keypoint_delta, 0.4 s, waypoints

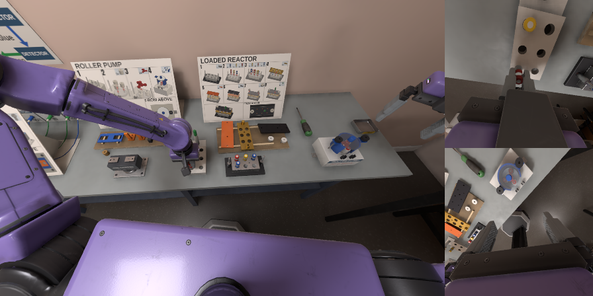R 483 310 265, 0 100 0, 82 0 -57, 94. L -131 560 263, 0 100 0, 100 0 6, 16. Base. Head 5 59. Camera 621, 0 85 52, 100 0 0

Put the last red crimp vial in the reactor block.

R500500499 L505409500496500500505500501 B500500500
